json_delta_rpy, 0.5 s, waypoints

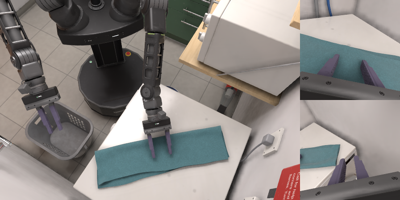R 679 -250 1026, 76 8 -64, 11 -99 0, 24. L 836 119 874, 85 -4 -53, -5 -100 0, 59. Camera 1028 4 1810, -42 13 -90, 27 96 1

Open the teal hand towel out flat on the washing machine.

{"right": {"position": {"x": 0.1, "y": 0.1, "z": -0.1}}, "left": {"position": {"x": 0.1, "y": 0.0, "z": -6.0}}}
